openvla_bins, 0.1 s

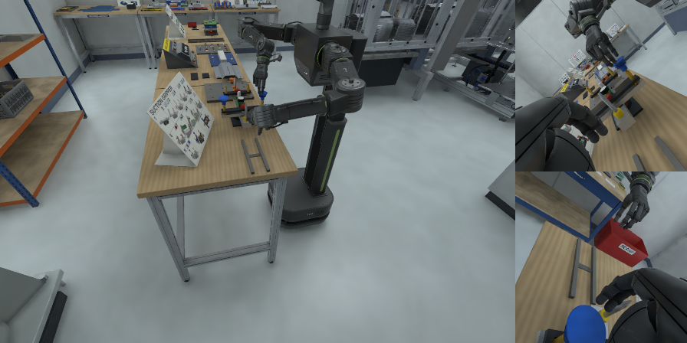R 24 -414 1214, -3 75 66, -21 65 -73, 60, tips 12 3 104, 20 75 105, 5 76 105, -8 34 55, -18 33 50. L 0 -184 980, -10 47 88, 22 87 -44, 52, tips 13 -7 105, 20 -71 106, 6 -72 105, -9 -34 55, -18 -33 50. Base. Camera 1595, 2 -74 -67

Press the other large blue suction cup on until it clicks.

128 128 128 129 129 127 188 128 128 128 128 128 128 128 128 128 128 128 128 128 128 128 128 128 128 128 128 128 165 128 128 128 128 128 128 128 128 128 128 128 128 128 128 128 128 128 128
